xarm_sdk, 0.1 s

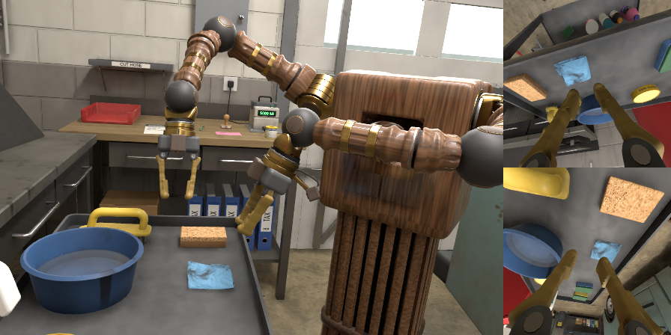R 492 -321 979, 22 21 -95, -68 73 0, 34. L 492 -130 966, 30 -30 -91, 71 70 0, 23. Camera 1073 293 1265, -78 -57 -25, -60 80 8
right.set_servo_cartesian([492.2, -320.6, 978.5, 179.7, 17.7, -136.9])
right.set_gripper_position(290)
left.set_servo_cartesian([492.1, -130.4, 965.7, -179.9, 25.1, 134.8])
left.set_gripper_position(198)

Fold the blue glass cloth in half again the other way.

finish()
